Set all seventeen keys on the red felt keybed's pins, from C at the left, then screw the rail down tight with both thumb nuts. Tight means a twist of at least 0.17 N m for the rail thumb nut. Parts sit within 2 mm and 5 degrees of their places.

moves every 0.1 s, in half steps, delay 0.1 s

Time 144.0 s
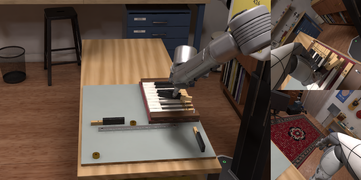C530 R477575613501600498408500460104t509490633i525612635m507613635r489613631e520574691 L546677552480598505490503401000t517462634i517439636m507451568r489453560e579575465

L507514539502470504500t501488496
L505520515502486504500t501488496
L504514503t501488496
L502504499501498502500t501488496
Lt501488496
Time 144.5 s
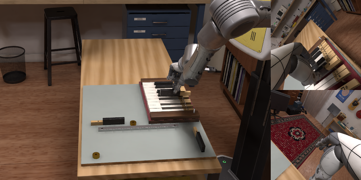C530 R477576613501600498408500460104t509490633i525612635m507613635r489613631e520574691 L547680561478597501515504401000t517462634i517439636m507451568r489453560e570571476

Lt501488496
Lt501488496
Lt501488496
L503502496501502502500t501488496
L505508496503502505500t501488496
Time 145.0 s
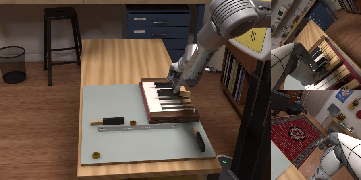C530 R477576614501600498408500460104t509490633i525612635m507613635r489613631e520574691 L547680561477597501515504401000t517462634i517439636m507451568r489453560e570571477

L504512498503502507500t501488496
L504510500t501488496
L504510500t501488496
L504510500499500503500t501488496
L504510500t501488496
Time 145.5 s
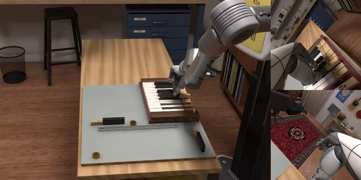C530 R477576613501600498408500460104t509490633i525612635m507613635r489613631e520574691 L547683561474596503513506401000t517462634i517439636m507451568r489453560e570576475

L502512499502500499500t501488496
L499512498502500490500t501488496
L496508497502500481500t501488496
L495504498502500481500t501488496
L497500499502500490500t500488496
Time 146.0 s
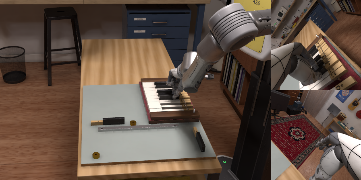C530 R477576613501600498408500460104t509490633i525612635m507613635r489613631e520574691 L547687561480598503514506401000t517462634i517439636m507451568r489453560e570580474

Lt500488496
Lt500488496
Lt500488496
L504498498500500500500t500494498i501506498
Lt500499500i500501500
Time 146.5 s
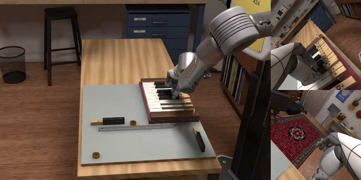C530 R477576613501600498408500460104t509490633i525612635m507613635r489613631e520574691 L547687561484599504514506401000t517462634i517439636m507451568r489453560e571581473

Lt500501500i500499500
hold
Lt500501500i500499500
Li500499500
Lt500503500i500497500
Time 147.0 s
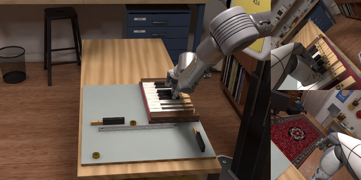C530 R477576613501600498408500460104t509490633i525612635m507613635r489613631e520574691 L547687561485599504514506401003t516464634i517437636m507452568r489453560e571581473

Lt500502500
Lm500500501r500501501
Li499498500m500501505r500502504
L502496499i499496500
L503492501m500501503
